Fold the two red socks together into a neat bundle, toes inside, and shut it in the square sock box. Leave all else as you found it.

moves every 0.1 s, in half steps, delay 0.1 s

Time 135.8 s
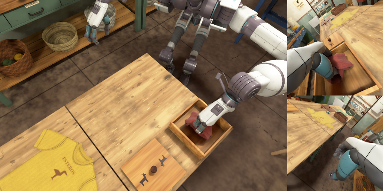C559 R448674437500600500437500422060t521518653i530598655m506598654e419660556 L569699328499600498574502567004t525451651i529426654m506427653e691666395

L502524500
L502520500500500500500
L500518500
L500516500
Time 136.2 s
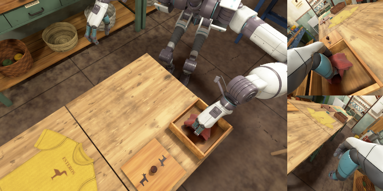C559 R448674437500600500437500422060t521518653i530598655m506598654e419660556 L569703328499600499575502566004t525451651i529426654m506427653e691668395

L500510500
hold
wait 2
L500502500
L500504500
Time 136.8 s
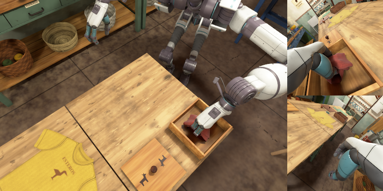C559 R448674437500600500437500422060t521518653i530598655m506598654e419660556 L569705328499600499575502566004t525451651i529426654m506427653e692669395

L500506500
L500508500
L500508500e502496502
L500508500
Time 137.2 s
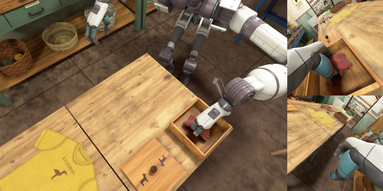C559 R448674437500600500437500422060t521518653i530598655m506598654e419660556 L569706328499600499575501566004t525451651i529426654m506427653e692669395

L500506498
L500510498
L500500500
hold
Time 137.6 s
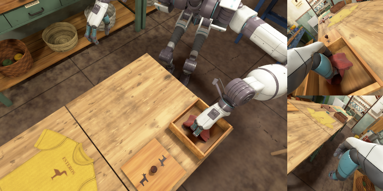C559 R448674437500600500437500422060t521518653i530598655m506598654e419660556 L569707328499600499575502566004t525452651i529426654m506427653e692669395

hold
hold
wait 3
L500502498t498495499i500505499m500499500
L500504500t497510501i501492500m499489501
